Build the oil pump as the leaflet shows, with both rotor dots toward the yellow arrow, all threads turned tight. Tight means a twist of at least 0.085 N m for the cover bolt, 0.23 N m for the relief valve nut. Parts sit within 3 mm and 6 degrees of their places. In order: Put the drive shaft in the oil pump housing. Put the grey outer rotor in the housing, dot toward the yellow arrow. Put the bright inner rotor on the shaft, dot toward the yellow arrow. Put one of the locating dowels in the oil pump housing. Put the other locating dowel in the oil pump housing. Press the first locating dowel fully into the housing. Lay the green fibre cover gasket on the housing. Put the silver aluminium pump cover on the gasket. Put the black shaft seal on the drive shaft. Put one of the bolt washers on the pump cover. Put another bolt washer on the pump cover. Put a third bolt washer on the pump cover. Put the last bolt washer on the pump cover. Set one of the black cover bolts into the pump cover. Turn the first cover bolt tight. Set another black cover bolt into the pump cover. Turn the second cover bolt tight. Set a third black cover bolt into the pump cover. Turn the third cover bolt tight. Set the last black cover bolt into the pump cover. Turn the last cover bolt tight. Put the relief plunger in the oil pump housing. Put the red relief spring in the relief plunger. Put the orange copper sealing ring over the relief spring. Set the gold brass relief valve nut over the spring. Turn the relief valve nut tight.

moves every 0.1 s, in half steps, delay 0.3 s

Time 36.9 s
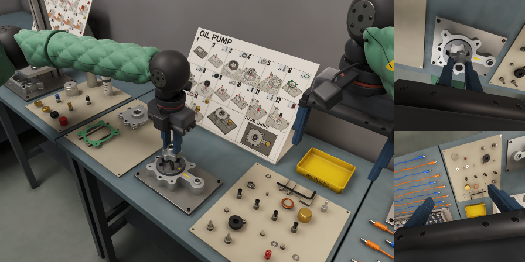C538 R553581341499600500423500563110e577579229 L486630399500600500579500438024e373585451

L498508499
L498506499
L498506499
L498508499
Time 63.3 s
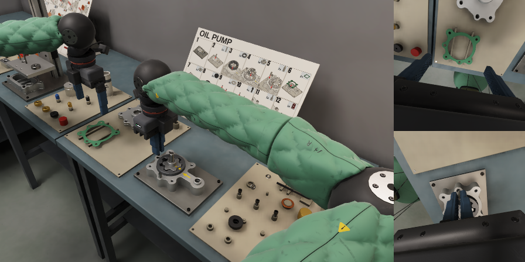C538 R477638408500600500563500577006e557578310 L425625442499600499576500435108e302590444

R501498496
R499500496
R497502495
R497502495
R499502496
R499504496
R499504498
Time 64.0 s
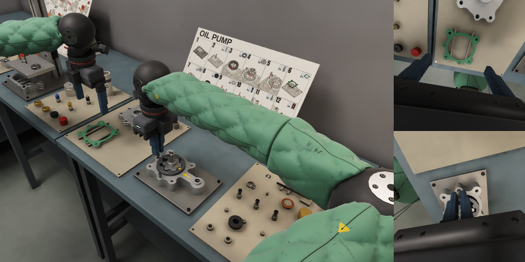C538 R476638407500600500563500577006e557578310 L425625442499600499576500435108e302590444

R501504498
R501504498e499504504
R501504496
R499506496
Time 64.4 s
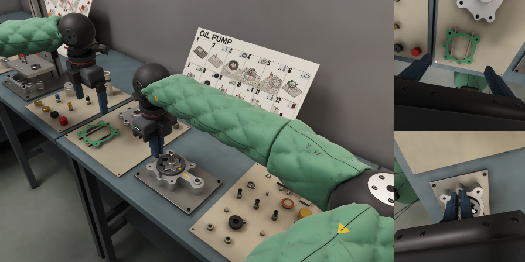C538 R476640407500600500563500577006e557579310 L425625442499600499576500435108e302590444

R499510496
R501498498500500500500
R499492496
hold
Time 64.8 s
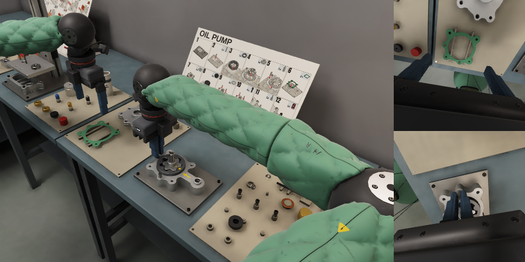C538 R476640407500600501563499577006e557578310 L425625442499600499576500435108e302590444

hold
hold
hold
hold
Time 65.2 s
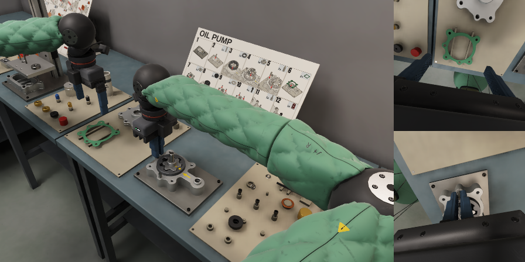C538 R476640407500600501563499577006e557578310 L425625442499600499576500435108e302590444

R499500498
R499502498
R499504498
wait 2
R499504496499500502500
R501504498
hold
R498502493
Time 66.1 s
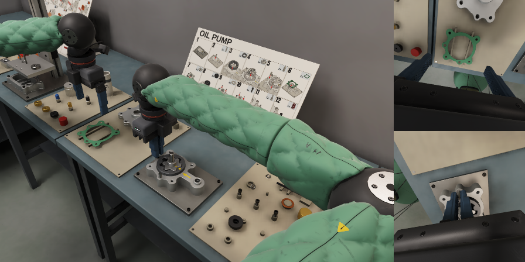C538 R476640407500600501563499577006e557578310 L425625442499600499576500435108e302590444

R498500493
R498502493
R499504496
R501506498
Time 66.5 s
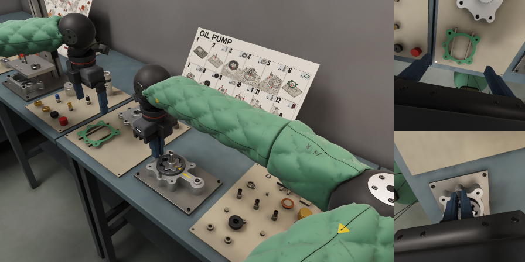C538 R476640407500600501563499577006e558578310 L425625442499600499576500435108e302590444

R501506498500500500500
R501506498
R501508496
R501512496
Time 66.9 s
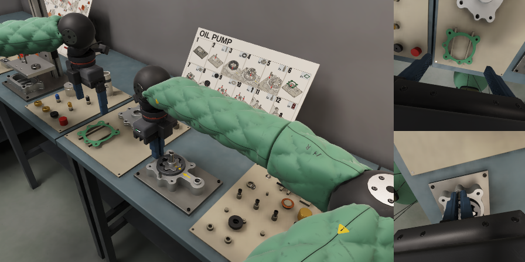C538 R476641408500600501563499577006e558579310 L425625442499600499576500435108e302590444

R501512496
R501514498
R501514498
R501512498
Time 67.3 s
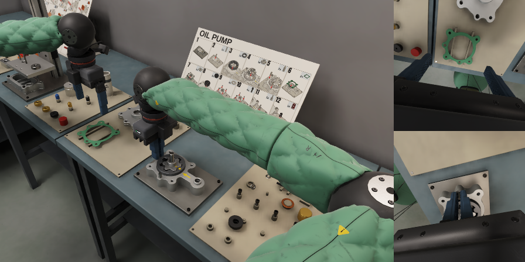C538 R476642407500600502563499577006e558579310 L425625442499600499576500435108e302590444

R501514496
R501516496498500499500
hold
R501518496498500499500
hold
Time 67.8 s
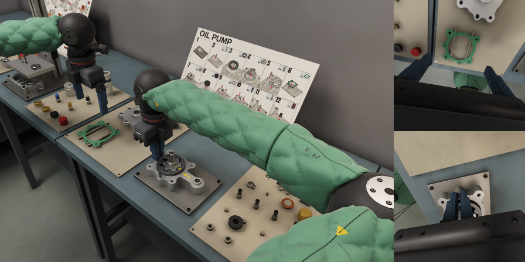C538 R476643408500600501563499577006e558580310 L425625442499600499576500435108e302590444

R501520496496500501500
hold
R501498498500500500500
hold
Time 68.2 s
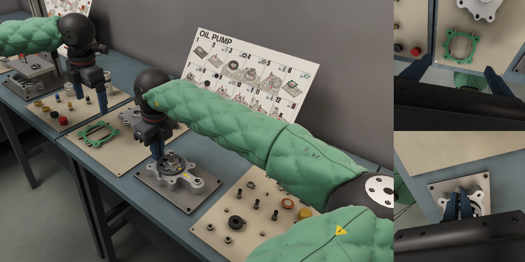C538 R476643408500600500563500577006e557580311 L425625442499600499576500435108e302590444

hold
hold
hold
hold
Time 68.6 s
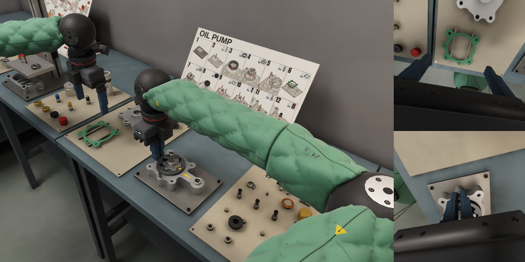C538 R476643408500600500563500577006e557580310 L425625442499600499576500435108e302590444

R501496498
hold
R501494498
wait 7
R501496498
hold
hold
hold
hold
hold
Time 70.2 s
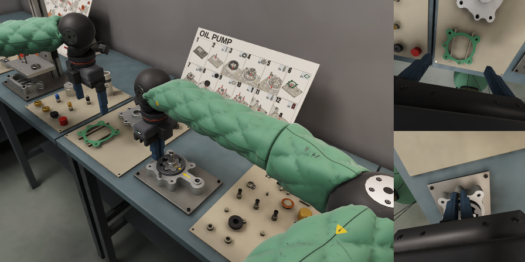C538 R476643408500600500563500577006e557580310 L425625442499600499576500435108e302590444

hold
hold
R501498498500500500514
R501496498500500500511
hold
R501498498502500501500
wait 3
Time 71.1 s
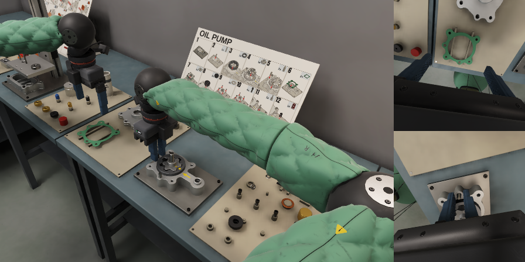C538 R476643408500600500563500577017e558580310 L425625442499600499576500435108e302590444

hold
R499492498501500498504
R499484496
R499472496500500500500
R500464494
R495466480
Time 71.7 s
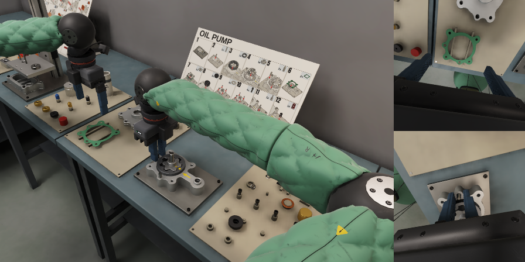C538 R476642408500600501563499577022e557579310 L425625442499600499576500435108e302590444

R492472464
R489484453
R490494449502500501503
R498500449
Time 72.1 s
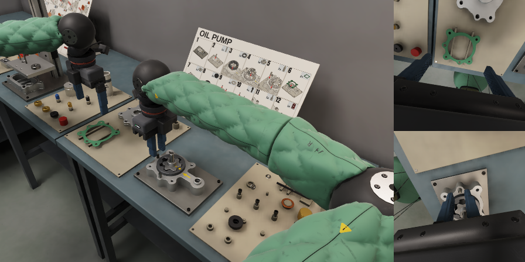C538 R476636405500600500563500577021e558576308 L425625442499600499576500435108e302590444

R510502451
R520504458500500500495
R525504465
R521502477
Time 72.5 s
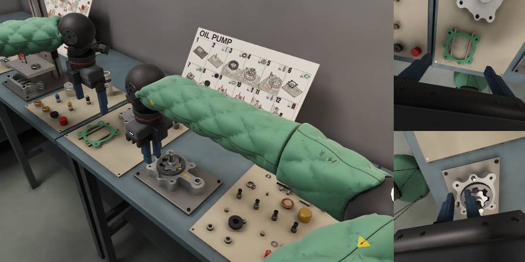C538 R475635395500600502563499577024e562576302 L425625442499600499576500435108e302590444

R515500485e505502489
hold
R501498496
hold
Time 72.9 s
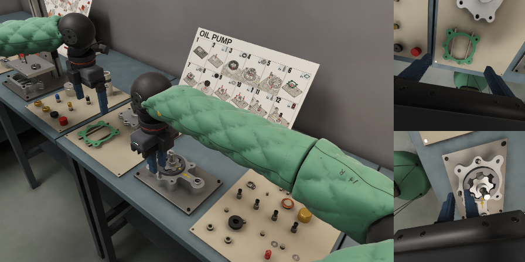C538 R479636390500600502563499577020e565577296 L425625442499600499576500435108e302590444

hold
R501498498500500500495
R501500498
R499502496
R499504496498500499495
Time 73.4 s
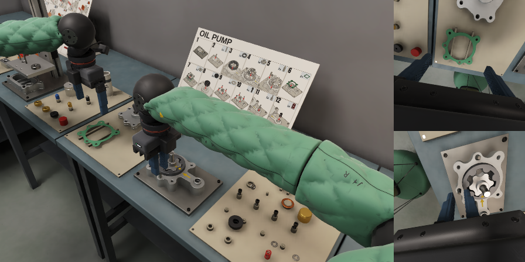C538 R480637389500600501563499577020e565577295 L425625442499600499576500435108e302590444

R501504496
R501502498500500500497
R501500498
R501498498500500500497
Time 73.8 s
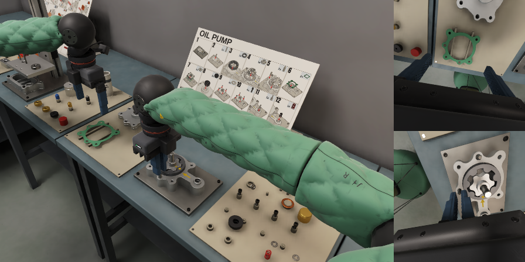C538 R480638389500600500563500577009e565577296 L425625442499600499576500435108e302590444

hold
hold
hold
R499500496
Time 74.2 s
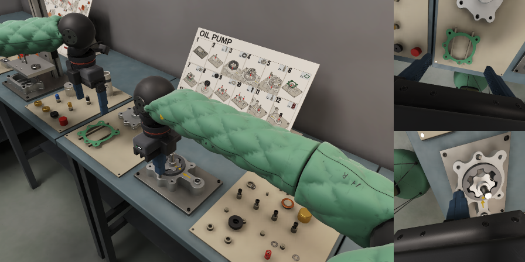C538 R480638389500600500563500577000e565577296 L425625442499600499576500435108e302590444

R499506496
R499512498
R501514498
R501516498 L501498498
R501514498
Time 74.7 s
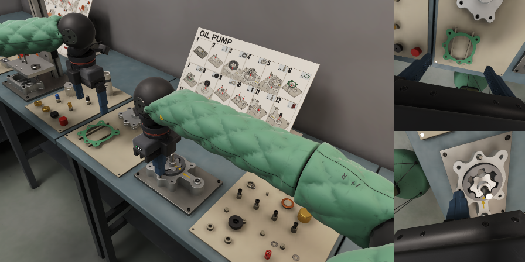C538 R480639389500600500563499577000e565578296 L425625442499600499576500435108e302590444

R501514498
R501516498
R501518496
hold
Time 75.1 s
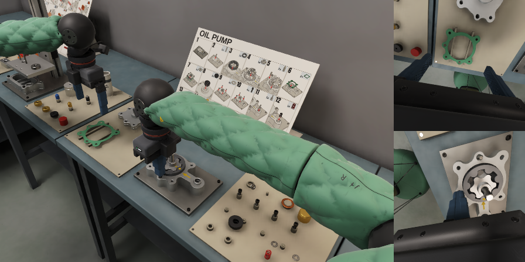C538 R480639389500600501563499577000e565578296 L425625442499600499576500435108e302590444

hold
hold
hold
hold
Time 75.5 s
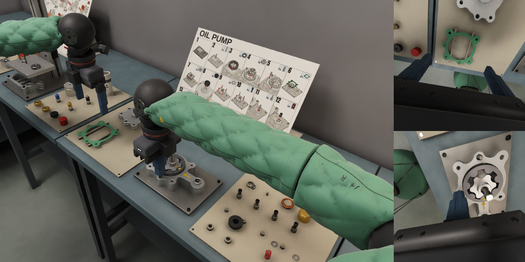C538 R480640389500600501563499577000e565579296 L425625442499600499576500435108e302590444

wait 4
R501520498
R501522498
R501524498
R501526496
hold
hold
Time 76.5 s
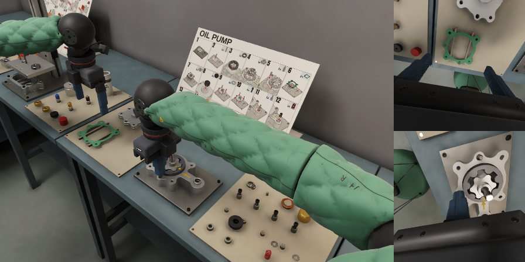C538 R480640389500600501563499577000e565579296 L425625442499600499576500435108e302590444

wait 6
R501522498
R501516498
R501506498
R501496498499500502518
R499486498
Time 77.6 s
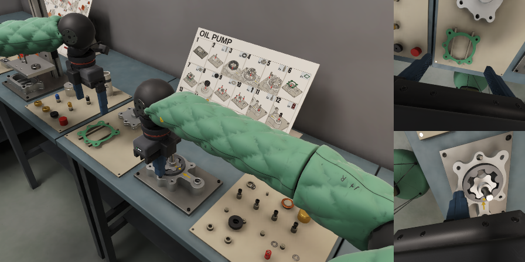C538 R480640389500600500563500577000e565579296 L425625442499600499576500435108e302590444

R499478496500500500530
R499476496
R499482496
hold
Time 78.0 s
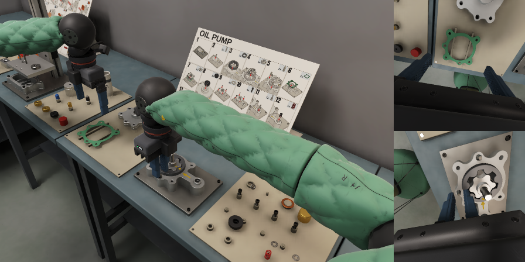C538 R480638389499600500563501577030e565578296 L425625442499600499576500435108e302590444

hold
hold
hold
R501488496500500500504 L499500496500500500494
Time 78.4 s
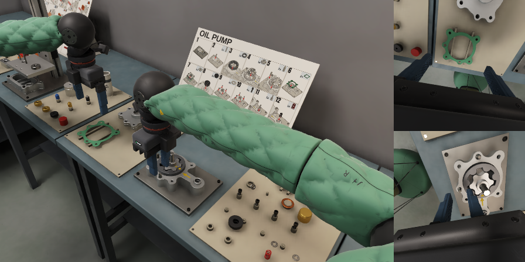C538 R480636389499600500563501577030e565577296 L425625442499600499576500435108e302590444

R504476495500496500500 L499506498
R509456492502490501500 L501514498
R516444488502486501506 L501522498500500500509
R524450482502478499500 L501528496
R529468477501468498500 L499530498
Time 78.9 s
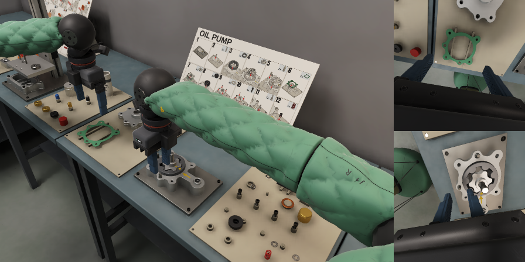C538 R480631388499600500561500579034e565575294 L425627442499600499576500435102e301591444

R533486474500464500500e513506468 L501532498
R537492473500464500504 L501532498
R539496472500462500500 L501534498
R541498474500462500503 L499532498502500499500
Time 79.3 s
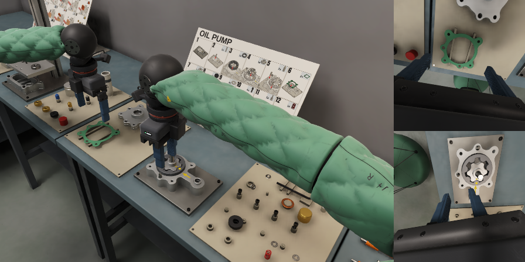C538 R486624385500600501544499590037e568573288 L425633442499600499576500435110e301593444

R539500474500462500500 L499534498
R539500472500462500500 L497534497
R539498472500462500500 L498530499
R539496474498462499504 L501524498e505506504
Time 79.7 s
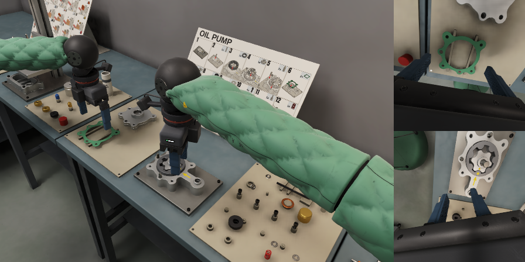C538 R494624380500600501518499598044e571576279 L425641442500600499576500435110e300596444

R539496474498462499500e510510465 L501516498
R537498473500464500500e510508465 L501508498
R539496472500462500500
R539498472500462500505
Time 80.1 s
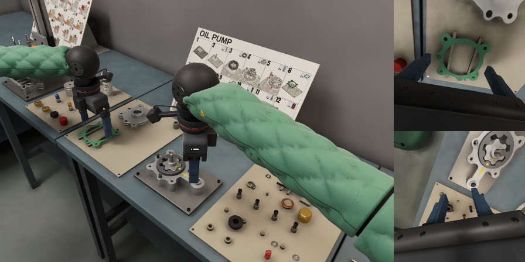C538 R501624374499600500490500600048e574578270 L425647442500600500576500435110e299597444

R541502472500462500500
R539500474500462500500
R539498474500462500500
R539496474500462500505
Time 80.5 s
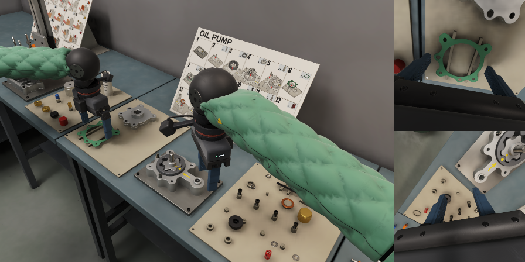C538 R509624369499600500464500593053e576580261 L425648442500600500576500435110e299597444

R539496472500462500500
R537498473500464500500
R534500475500468500500e503508468
R529498477500472500500
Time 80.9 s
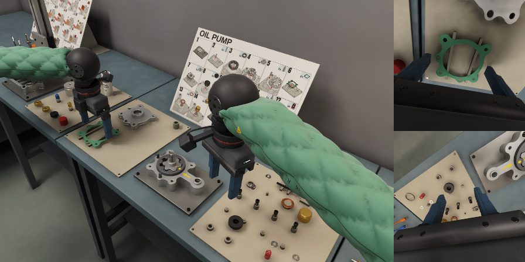C538 R517624364499600500440500580058e577583253 L425648442500600500576500435110e299597444

R521496483501478498500
R514496489501486498505
R506498493500494500500
hold
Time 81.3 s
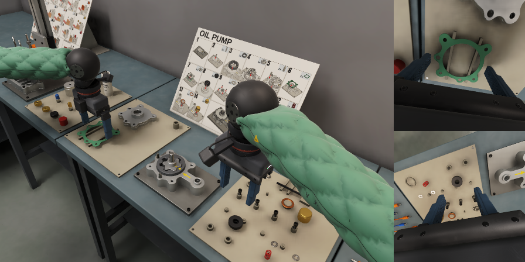C538 R523624359499600500425500566058e578584246 L425647442500600500576500435110e299597443

R501498498500500500497
hold
hold
hold
